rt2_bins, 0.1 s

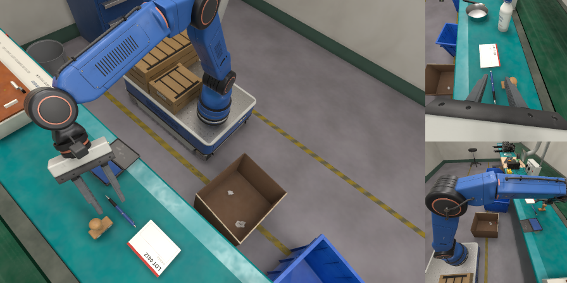R 507 -864 109, 57 -15 -81, -26 -97 -1, 49. Camera 768 -865 750, -25 45 -86, 75 65 12

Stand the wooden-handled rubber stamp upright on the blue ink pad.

0 122 123 135 128 128 116 131
